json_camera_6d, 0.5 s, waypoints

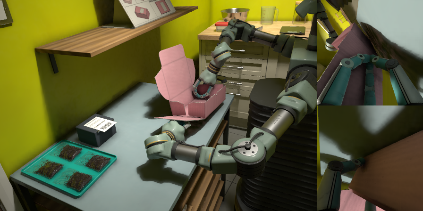R 209 -54 1292, -36 78 52, -33 41 -85, 9, tips 0 -20 144, 3 9 142, -6 6 142. L 100 78 1026, 44 -25 86, -2 96 29, 0, tips 0 5 147, 6 -4 146, -5 -4 147. Base. Camera 1413, -8 -88 -48
{"right": {"position": [0.209, -0.054, 1.292], "rotation": [0.873, 0.474, -0.110, -0.331, 0.413, -0.848], "gripper": 0.009, "thumb": [0.000, -0.020, 0.144], "index": [0.003, 0.009, 0.142], "middle": [-0.006, 0.006, 0.142]}, "left": {"position": [0.100, 0.078, 1.026], "rotation": [0.899, 0.139, -0.414, -0.016, 0.958, 0.285], "gripper": 0.000, "thumb": [0.000, 0.005, 0.147], "index": [0.006, -0.004, 0.146], "middle": [-0.005, -0.004, 0.147]}, "base": [0.000, 0.000, 0.000]}

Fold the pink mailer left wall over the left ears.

{"right": {"position": [0.205, -0.061, 1.318], "rotation": [0.848, 0.528, 0.042, -0.259, 0.482, -0.837], "gripper": 0.018, "thumb": [0.000, 0.006, 0.129], "index": [-0.019, -0.011, 0.118], "middle": [0.019, -0.011, 0.119]}, "left": {"position": [0.100, 0.079, 1.026], "rotation": [0.899, 0.139, -0.414, -0.017, 0.958, 0.285], "gripper": 0.026, "thumb": [0.000, -0.017, 0.132], "index": [-0.019, 0.010, 0.126], "middle": [0.022, 0.013, 0.124]}, "base": [0.000, 0.000, 0.000]}
